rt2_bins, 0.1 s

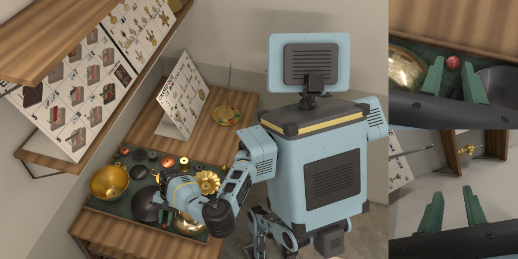R 476 -34 341, 62 70 34, -23 -25 94, 29. L 30 634 38, -37 28 -88, 60 80 0, 27. Base. Camera -591 700 1274, 64 -21 -74, -32 -95 -1

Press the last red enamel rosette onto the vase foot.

0 128 128 128 128 128 128 188 127 128 126 128 128 128 192 128 128 128
